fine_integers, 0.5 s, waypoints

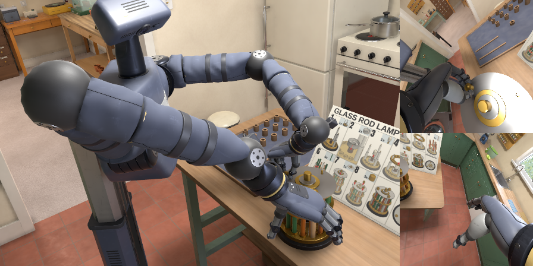R 414 -372 340, 0 0 -100, 100 0 0, 96, tips 15 -12 123, 21 106 124, 4 106 125, -13 107 122, -28 104 102. L 449 7 205, 0 0 -100, 64 -77 0, 14, tips 15 -31 124, 24 -60 125, 5 -59 125, -10 -43 56, -22 -42 51. Base. Camera 287 -917 892, -8 87 -49, 99 3 -11
41413,-37239,34001,-22201,-22209,0,9600,1495,-1195,12309,2112,10565,12424,394,10619,12530,-1255,10669,12162,-2816,10436,10223,44881,719,20453,29522,10723,-65,1356,1534,-3097,12427,2400,-5999,12538,532,-5907,12531,-990,-4293,5555,-2169,-4163,5068,0,0,0

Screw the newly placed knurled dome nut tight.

41377,-37224,34000,-22202,-22215,-4,9600,1493,-1192,12310,2113,10562,12425,394,10616,12531,-1256,10666,12164,-2816,10434,10224,44906,789,20532,31026,4969,-76,6,1470,-4240,12109,2311,-5574,12414,539,-5369,12296,-1001,-4315,5517,-2130,-4163,5074,2,1,0
